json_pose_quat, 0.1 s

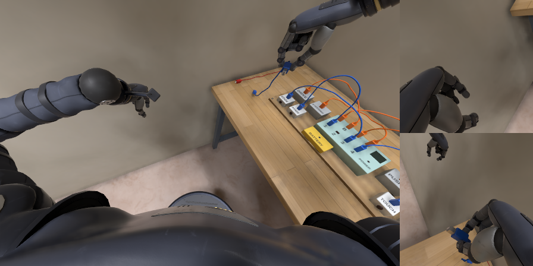R 467 -193 1083, 2 0 -100, 44 90 0, 3, tips 15 35 124, 16 61 125, 7 45 63, -10 42 56, -22 42 51. L 440 235 897, 0 9 -100, -100 0 0, 17, tips 15 -25 125, 15 -69 126, 7 -44 74, -10 -40 66, -21 -39 59. Base. Camera 117 5 1298, 51 4 -86, 8 -100 0
{"right": {"position": [0.467, -0.193, 1.083], "rotation": [0.008, 0.228, 0.974, 0.001], "gripper": 0.003, "thumb": [0.015, 0.035, 0.124], "index": [0.016, 0.061, 0.125], "middle": [0.007, 0.045, 0.063], "ring": [-0.010, 0.042, 0.056], "little": [-0.022, 0.042, 0.051]}, "left": {"position": [0.440, 0.235, 0.897], "rotation": [0.030, -0.706, 0.707, 0.031], "gripper": 0.017, "thumb": [0.015, -0.025, 0.125], "index": [0.015, -0.069, 0.126], "middle": [0.007, -0.044, 0.074], "ring": [-0.010, -0.040, 0.066], "little": [-0.021, -0.039, 0.059]}, "base": [0.000, 0.000, 0.000]}

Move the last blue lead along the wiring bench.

{"right": {"position": [0.424, -0.223, 1.067], "rotation": [0.004, 0.153, 0.988, 0.000], "gripper": 0.000, "thumb": [0.017, 0.051, 0.119], "index": [0.018, 0.046, 0.120], "little": [-0.022, 0.041, 0.051]}, "left": {"rotation": [0.031, -0.706, 0.707, 0.031], "index": [0.015, -0.070, 0.126]}}
